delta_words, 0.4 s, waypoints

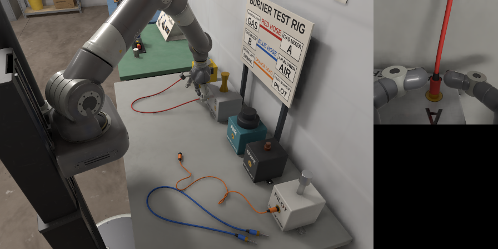R 56 733 1103, 2 100 1, -32 0 95, 18, tips 0 -22 159, 30 118 163, 0 19 160, -30 119 162. Base. Camera 804, -1 64 77, 100 2 0

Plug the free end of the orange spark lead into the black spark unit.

R left 34 up 30 near 28 ccw 4 open 5t500498499i500507494m500503501r500507494 B500500500
